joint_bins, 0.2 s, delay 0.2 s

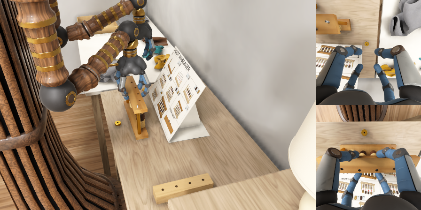R joints -29 -5 -18 110 -2 -105 1, 361 71 161, 0 0 -100, 71 71 0, 80, tips 0 -50 178, 49 -3 178, -3 49 178, -50 3 178. L joints -32 -9 39 119 6 -112 -50, 459 322 213, 0 0 -100, -71 71 0, 59, tips 0 39 179, 39 1 179, 0 -39 179, -39 0 179. Torso joints 626. Base. Camera 176 -1028 836, 22 80 -56, 96 -27 -2

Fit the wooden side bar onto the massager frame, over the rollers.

128 130 128 136 128 118 128 130 128 125 128 131 129 128 129 131 128 125 127 128 128 128 128 128 128 128 128 76 128 128 128 128 128 128 128 128 128 128 128 128 128 128 128 128
